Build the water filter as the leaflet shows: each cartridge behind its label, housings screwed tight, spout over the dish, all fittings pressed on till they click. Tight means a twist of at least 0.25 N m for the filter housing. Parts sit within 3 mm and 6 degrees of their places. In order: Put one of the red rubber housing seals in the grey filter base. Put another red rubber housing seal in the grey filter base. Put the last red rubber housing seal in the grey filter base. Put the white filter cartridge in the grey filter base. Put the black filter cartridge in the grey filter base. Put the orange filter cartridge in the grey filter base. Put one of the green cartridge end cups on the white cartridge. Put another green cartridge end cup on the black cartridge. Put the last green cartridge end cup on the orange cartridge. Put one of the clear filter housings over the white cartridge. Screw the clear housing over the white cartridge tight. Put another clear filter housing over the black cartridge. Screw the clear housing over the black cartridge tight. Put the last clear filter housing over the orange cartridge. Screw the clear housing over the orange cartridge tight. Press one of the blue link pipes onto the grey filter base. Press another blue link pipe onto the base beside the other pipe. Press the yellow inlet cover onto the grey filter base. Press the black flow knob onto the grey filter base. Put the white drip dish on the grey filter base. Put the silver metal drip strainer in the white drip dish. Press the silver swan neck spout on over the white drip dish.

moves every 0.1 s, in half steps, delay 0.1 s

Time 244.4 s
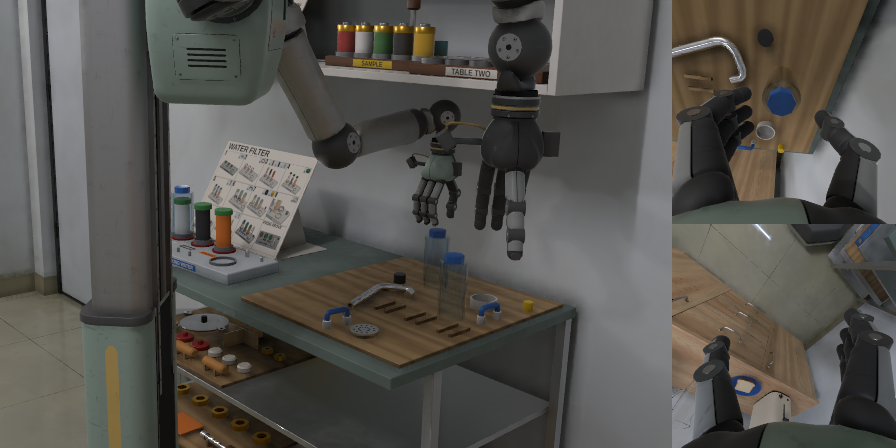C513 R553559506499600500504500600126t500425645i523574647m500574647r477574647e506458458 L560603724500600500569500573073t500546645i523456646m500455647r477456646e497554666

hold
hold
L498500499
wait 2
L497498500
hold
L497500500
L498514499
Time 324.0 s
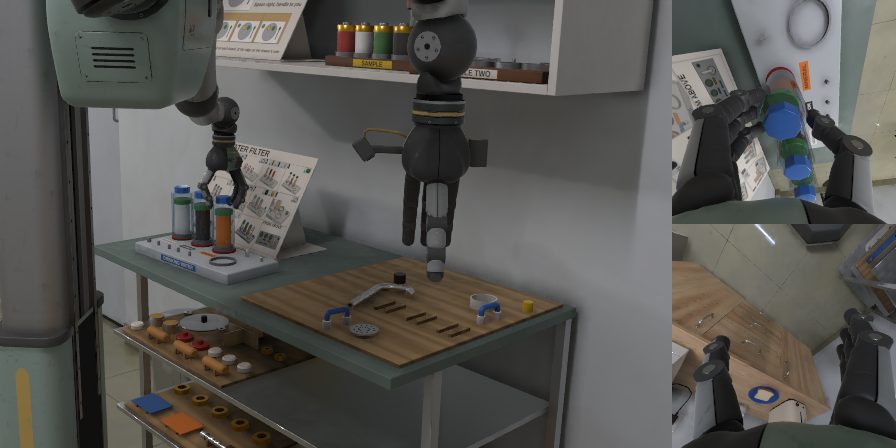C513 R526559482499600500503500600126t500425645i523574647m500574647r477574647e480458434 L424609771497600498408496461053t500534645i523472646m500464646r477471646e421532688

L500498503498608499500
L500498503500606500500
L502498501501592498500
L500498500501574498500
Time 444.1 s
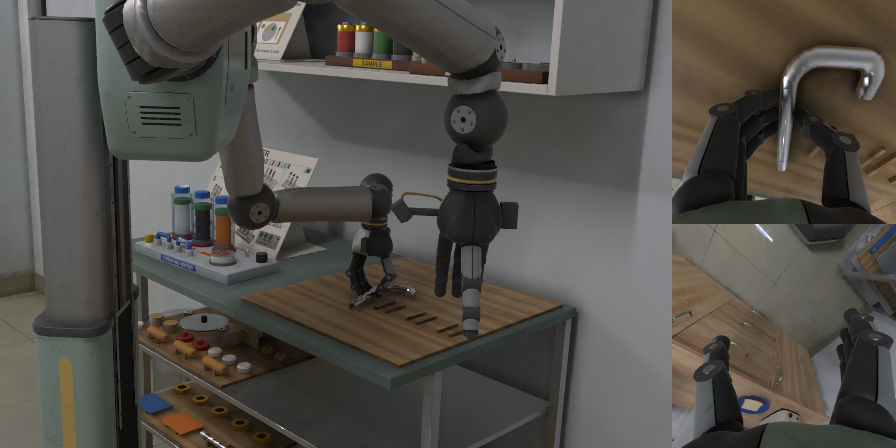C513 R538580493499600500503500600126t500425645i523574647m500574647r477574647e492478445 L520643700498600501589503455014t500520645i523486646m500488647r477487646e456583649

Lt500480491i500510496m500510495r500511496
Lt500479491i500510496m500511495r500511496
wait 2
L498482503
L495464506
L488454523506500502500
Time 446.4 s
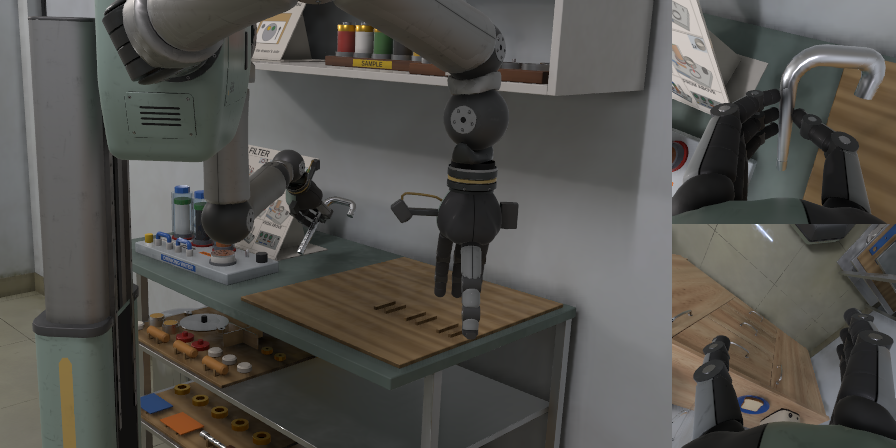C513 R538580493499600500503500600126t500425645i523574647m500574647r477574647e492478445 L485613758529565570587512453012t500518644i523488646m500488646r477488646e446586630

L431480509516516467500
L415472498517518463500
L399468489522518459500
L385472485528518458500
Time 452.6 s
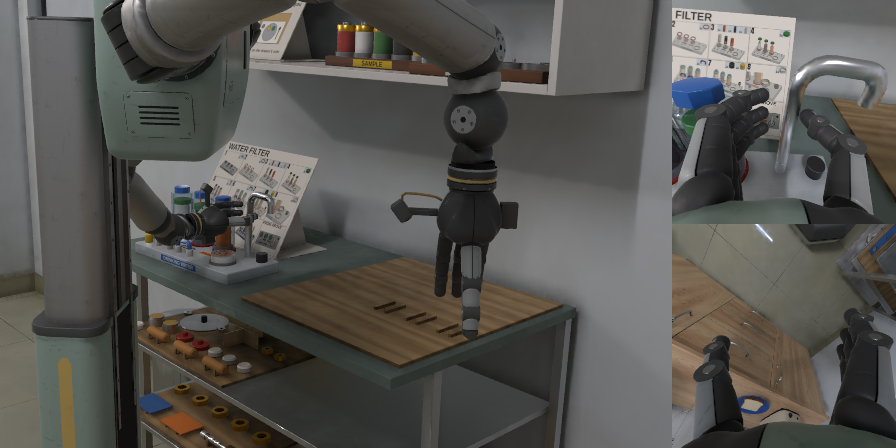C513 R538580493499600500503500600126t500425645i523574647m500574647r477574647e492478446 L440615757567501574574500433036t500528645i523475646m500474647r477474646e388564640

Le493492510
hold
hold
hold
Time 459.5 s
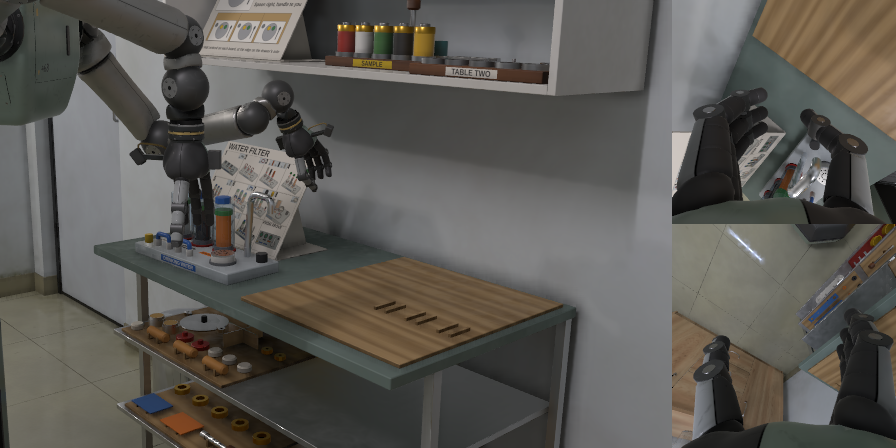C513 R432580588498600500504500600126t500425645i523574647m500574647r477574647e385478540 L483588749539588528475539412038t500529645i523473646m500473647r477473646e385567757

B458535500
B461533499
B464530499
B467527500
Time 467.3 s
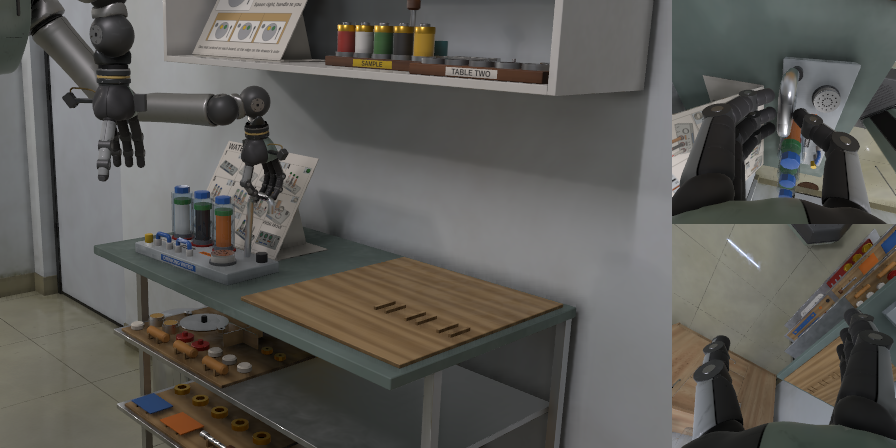C513 R396560620499600500505500600126t500425645i523574647m500574647r477574647e349459572 L452598751506599515430515430017t500519645i523481646m500484647r477484646e361546757

Lt500501500i500504500m500501499r500505500
Lt500501500i500504501r500499500
Li500504500m500500499
Li500505500r500498500
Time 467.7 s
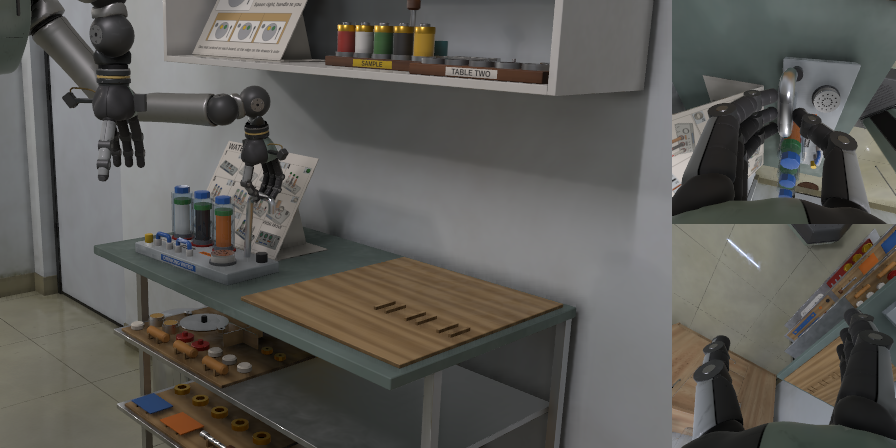C513 R396560620499600500505500600126t500425645i523574647m500574647r477574647e349459572 L452598751506599515430515430016t500519646i523486646m500485647r477487647e361546757

Li500503500
Lt500491497i500503499m500504499r500505499
Lt500483493i500506497m500508497r500509497
Lt500477489i500510495m500511496r500512495
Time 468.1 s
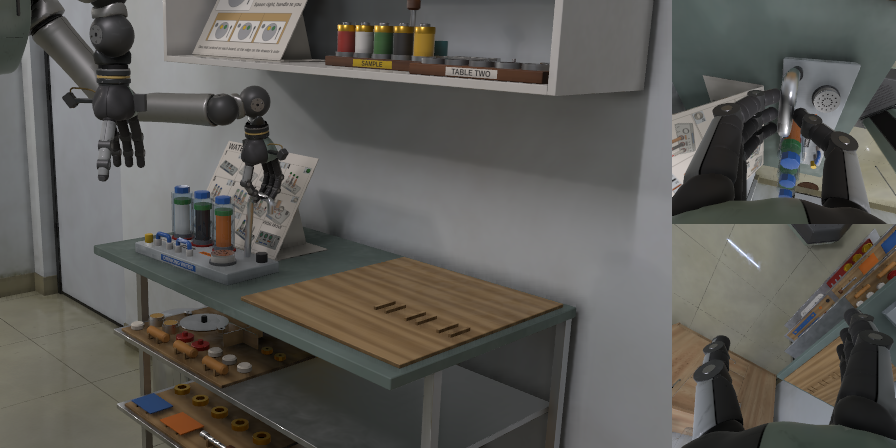C513 R396560620499600500505500600126t500425645i523574647m500574647r477574647e349459572 L452598751506599515430515430016t500519645i523488647m500485646r477486647e361546757

Lt500479490
Li500511496
Lr500511496
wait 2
L492494497500516500500
L487492491500534500500
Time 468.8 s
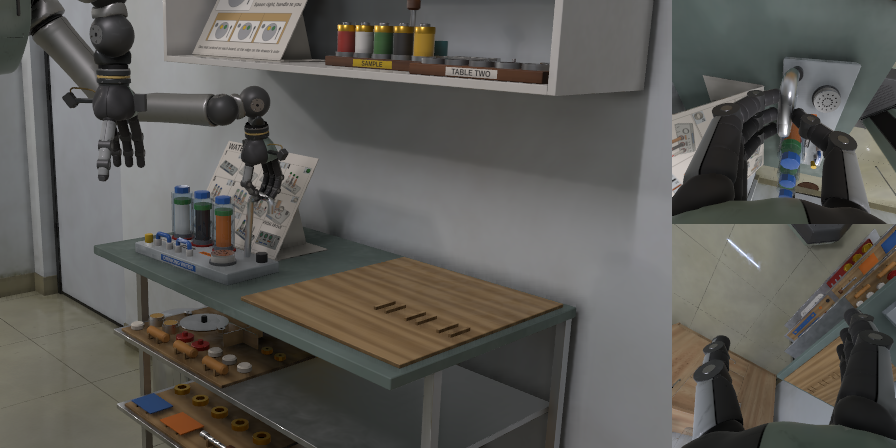C513 R396560620499600500505500600126t500425645i523574647m500574647r477574647e349459572 L452598750507599515429515431012t500517644i523488646m500486646r477487646e361546757

L479490488498548499500
L475490487498554499500
L471492492498556499500
L471496496498558499500
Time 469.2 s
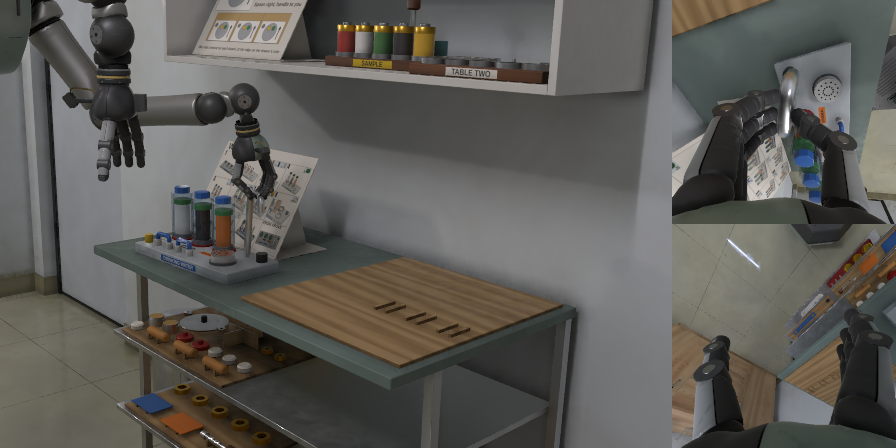C513 R396560620499600500505500600126t500425645i523574647m500574647r477574647e349459572 L448597747512599511409516462012t500517644i523488646m500486646r477487646e355551759

L470498501497558500500
L472498505497556500500
L473498508496556499500
L474498509496558499500
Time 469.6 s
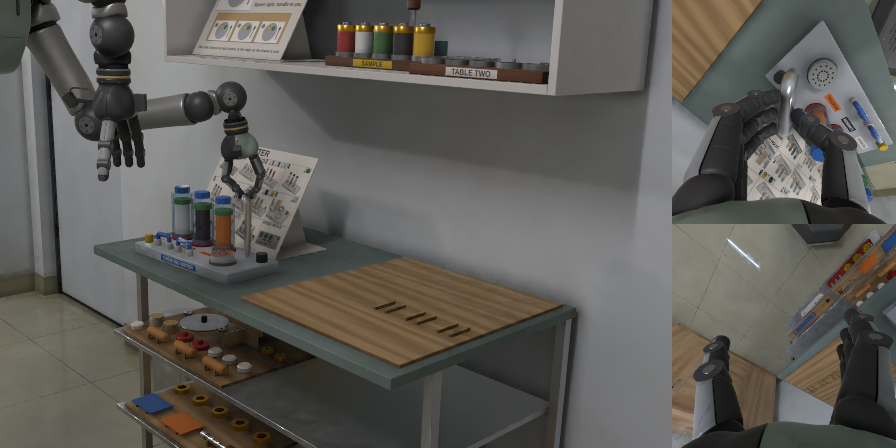C513 R396560620499600500505500600126t500425645i523574647m500574647r477574647e349459572 L442596747516599503401516504012t500517644i523488646m500486646r477487646e346556758

L475496512497558500500
L477496515496556502500
L481498516496552502500
L484498516499550502500
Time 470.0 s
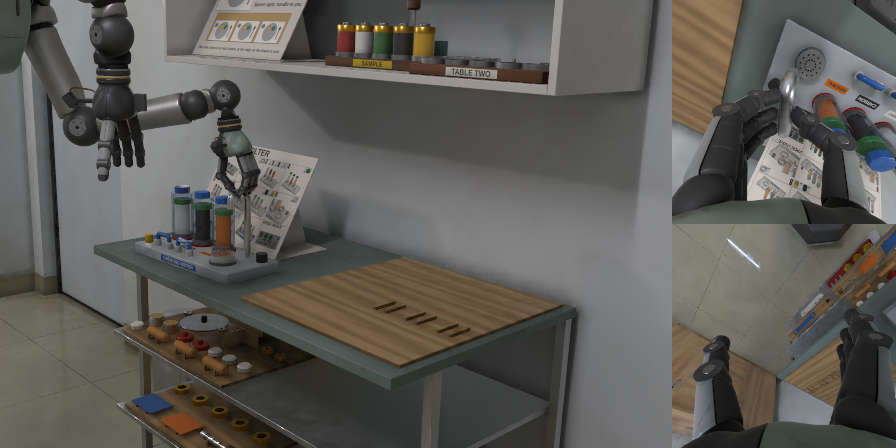C513 R396560620499600500505500600126t500425645i523574647m500574647r477574647e349459572 L437596749514599492412516545012t500517644i523488646m500486646r477487646e340559753

L488498514499542502500
L492498511499530502500
hold
L497498505502504501500
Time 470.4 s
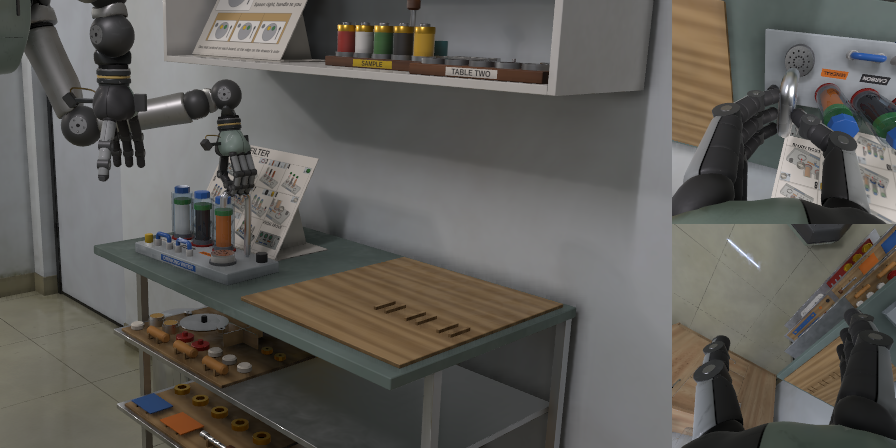C513 R396560620499600500505500600126t500425645i523574647m500574647r477574647e349459572 L435596751511599487428516567012t500517644i523488646m500486646r477487646e341558749

hold
L498498503500500500500
hold
hold
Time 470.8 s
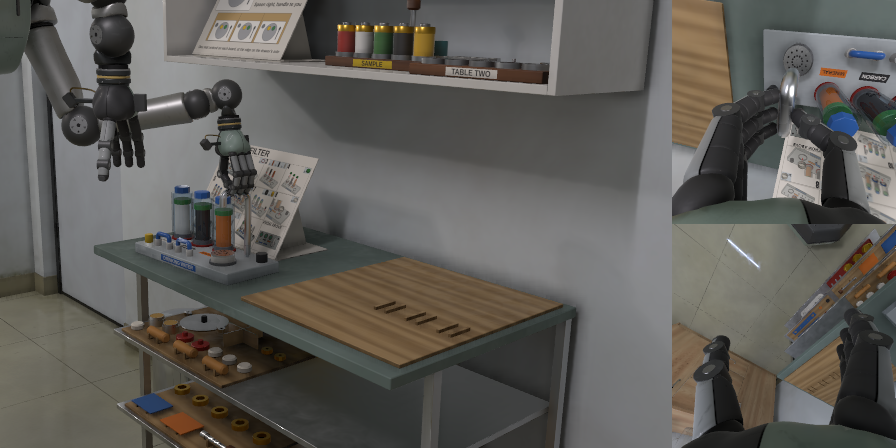C513 R396560620499600500505500600126t500425645i523574647m500574647r477574647e349459572 L435596751510599488428516568012t500517644i523488646m500486646r477487646e341558749

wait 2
L499502502
L499506502
L496508502
L496508502
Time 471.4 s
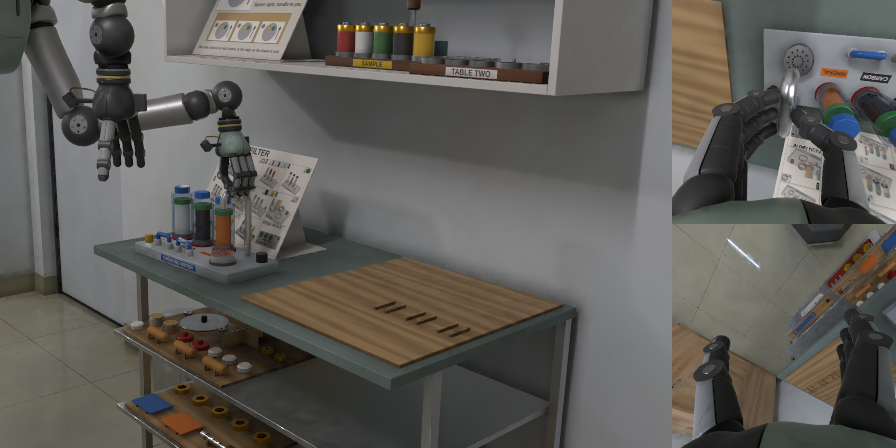C513 R396560620499600500505500600126t500425645i523574647m500574647r477574647e349459572 L435597751510599488428516568012t500517644i523488646m500486646r477487646e341558749

L498508503t500481492m500511496
L498510503
L498512503
L499498504
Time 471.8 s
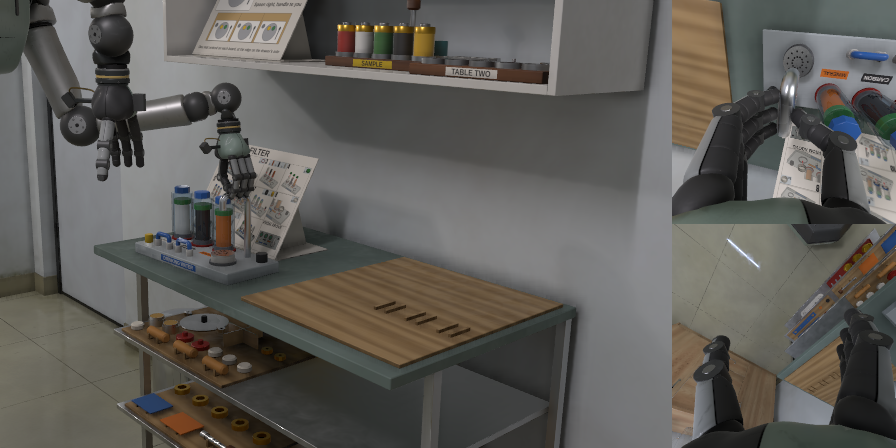C513 R396560619499600500505500600126t500425645i523574647m500574647r477574647e349459572 L435598751511599488428516568012t500517644i523488646m500487646r477487646e340559749

hold
hold
hold
hold
hold
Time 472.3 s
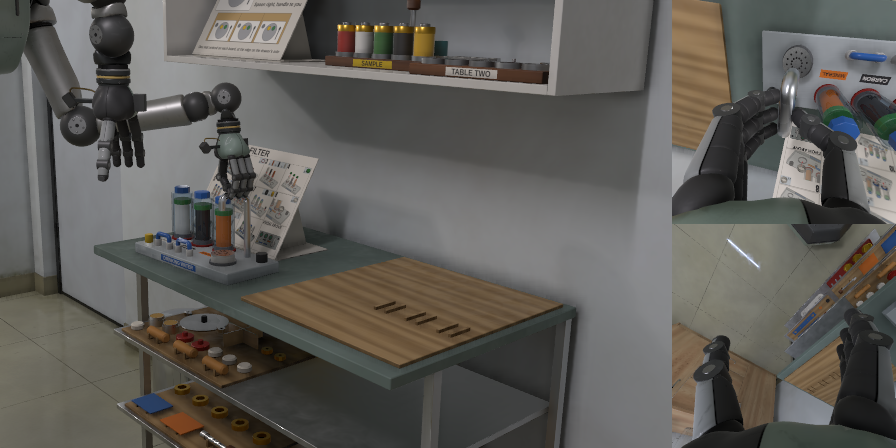C513 R396560620499600500505500600126t500425645i523574647m500574647r477574647e349459573 L435598751510599488428516568012t500517645i523489646m500487646r477488646e340559749

L502500504t500482492i500509496m500509496r500510496
L502502504t500486494i500507497m500507497r500508497
Lt500488496i500505498m500506498r500506498
L501502506t500490497i500504499m500505499
Lt500492498i500503499m500504499r500504499
hold
Lt500493498i500503499m500503499
Lr500503499
Lt500495498i500502499m500502499
L501504506t500498500i500501500m500501500r500501500
Lt500501500i500499500m500499500r500499500
L501504506
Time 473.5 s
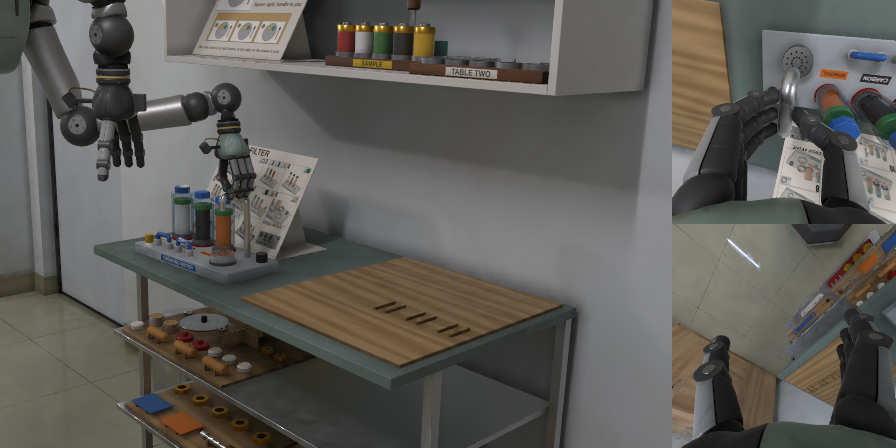C513 R396560620499600500505500600126t500425645i523574647m500574647r477574647e349459573 L435598751510599488428516568015t500519646i523488646m500486646r477487647e340559749

L499504504t500501500i500499500m500499500r500499500
Lt500501500m500499500r500499500
Lt500503500i500497500m500497500r500497500
L497498500t500506500i500491500m500493500r500492500
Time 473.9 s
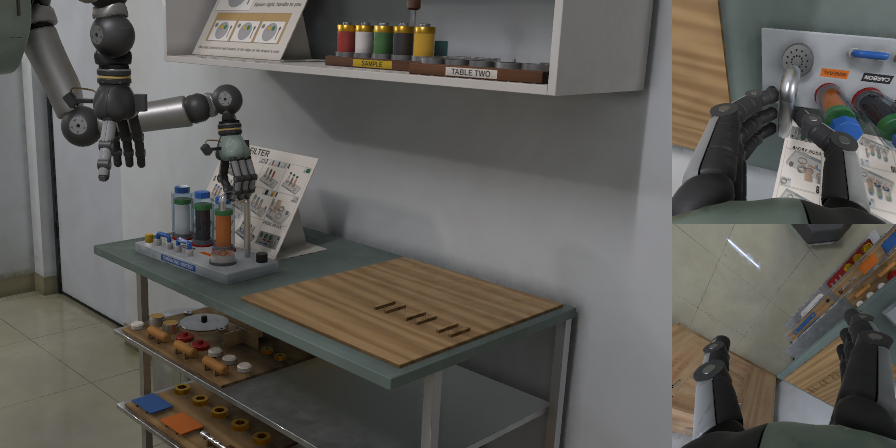C513 R396560620499600500505500600126t500425645i523574647m500574647r477574647e349459572 L435599752510599488428516568017t500520646i523486647m500485646r477485647e340559749

Lt500509500i500487500m500490500r500489500
Lt500507499i500490500m500491500r500491500
Lt500504499
hold
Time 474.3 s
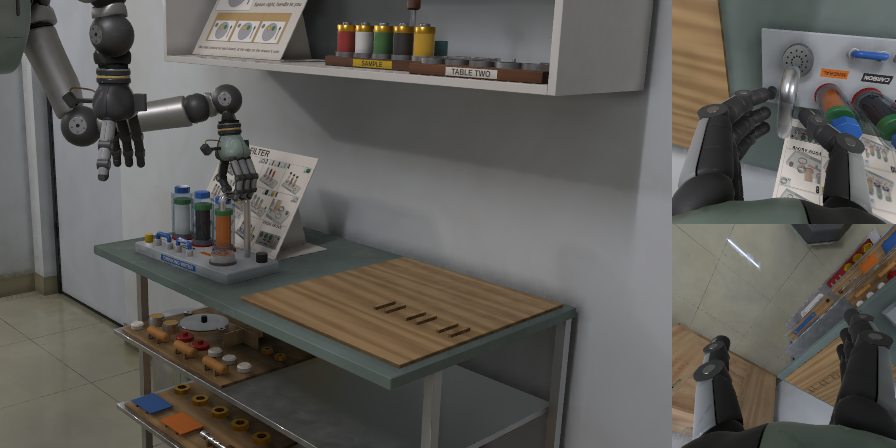C513 R396560620499600500505500600126t500425645i523574647m500574647r477574647e349459572 L435599751510599488428516568034t500527645i523475647m500476647r477475647e340559749

L496490502
L494468505
L494450513501500498500
L493446524507498497500
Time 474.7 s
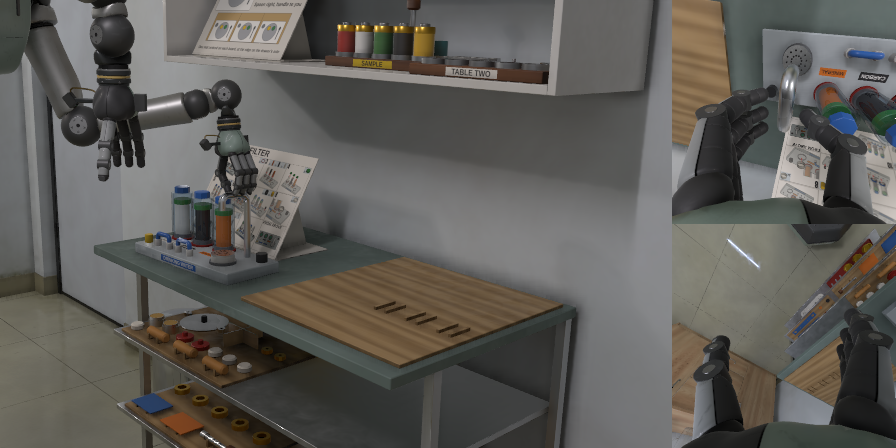C513 R396560620499600500505500600126t500425645i523574647m500574647r477574647e349459572 L435595752511599488428516568036t500528645i523474647m500474647r477474647e340559749

L483444537516496492500
L467436550526490477500
L451430556529486462500
L437434551526490452500
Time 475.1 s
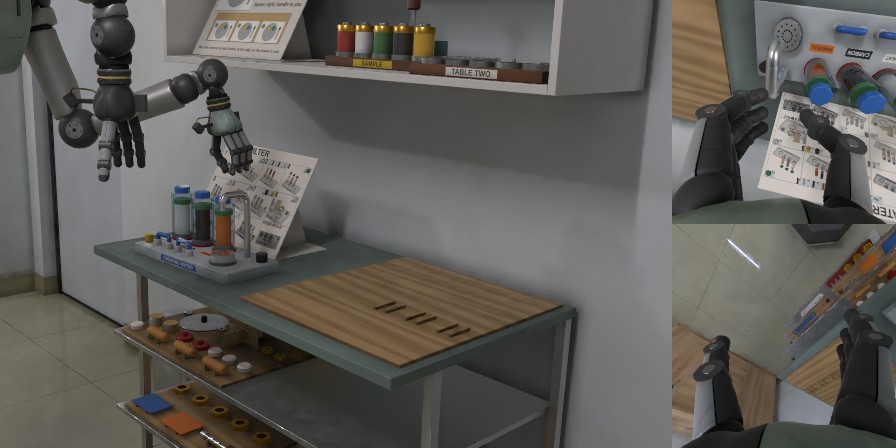C513 R397561620498600500505500600126t500425645i523574647m500574647r477574647e349459572 L430581761523597504426515566036t500528645i523474647m500474647r477474647e336561756

L436446543522496452500
L445458532518500461500
L466472520510502475500
L486488510
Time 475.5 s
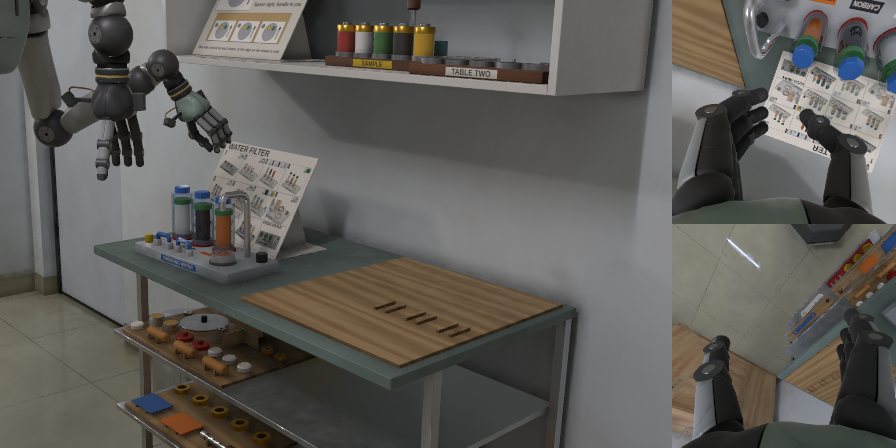C513 R396560620499600500505500600126t500425645i523574647m500574647r477574647e349459572 L419570769552584518431528567036t500528645i523474647m500474647r477474647e313564778

hold
L500500500500500500500
hold
L494498501
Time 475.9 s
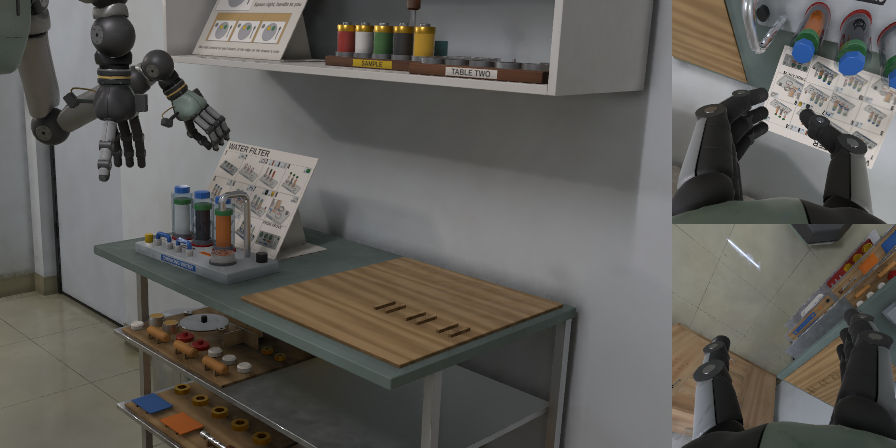C513 R397561620498600500505500600126t500425645i523574647m500574647r477574647e349459573 L418570770554582519432529568036t500528645i523474647m500474647r477474647e310563782

hold
hold
hold
hold
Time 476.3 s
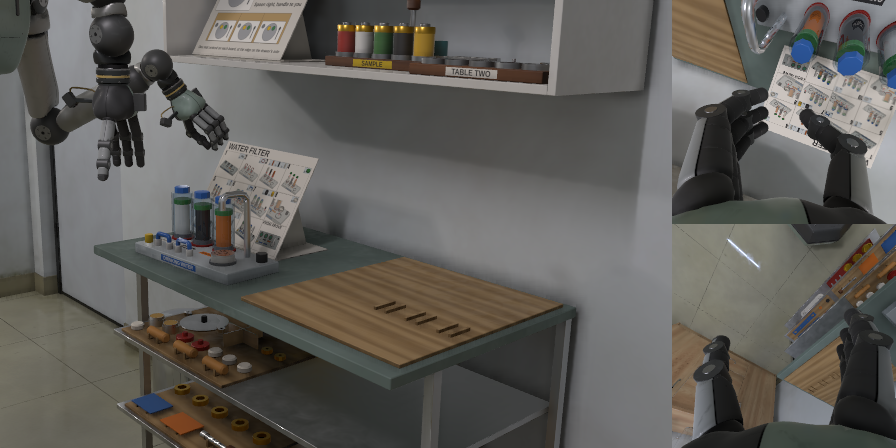C513 R396560620499600500505500600126t500425645i523574647m500574647r477574647e349459572 L418570770554582519432529568036t500528645i523474647m500474647r477474647e309563782

hold
hold
hold
hold
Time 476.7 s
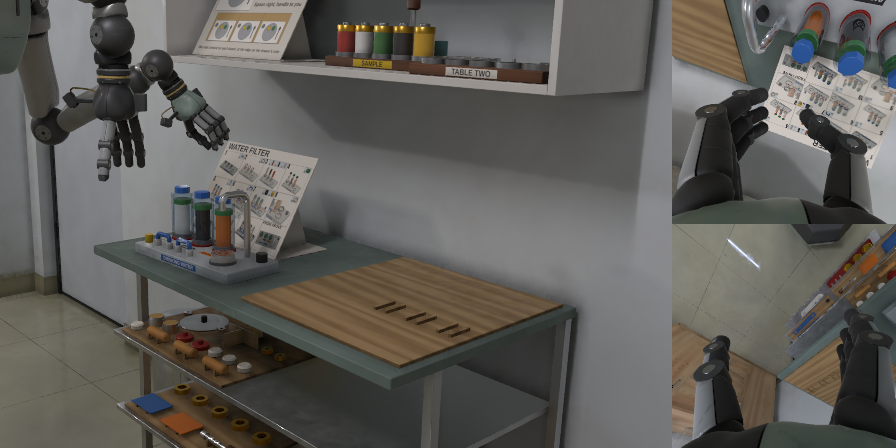C513 R396560620499600500505500600126t500425645i523574647m500574647r477574647e349459573 L418570770554582519432529568036t500528645i523474647m500474647r477474647e310563782

hold
hold
hold
hold
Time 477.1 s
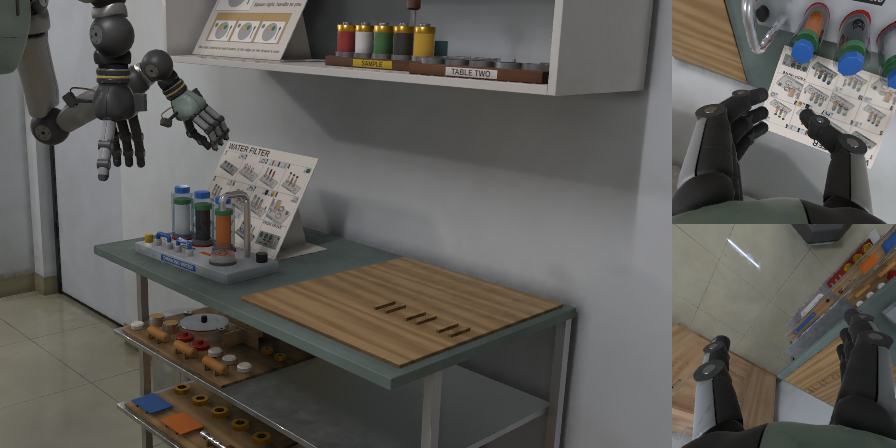C513 R396560620499600500505500600126t500425645i523574647m500574647r477574647e349459572 L418570770554582519432529568036t500528645i523474647m500474647r477474647e310563782

L497498500
done
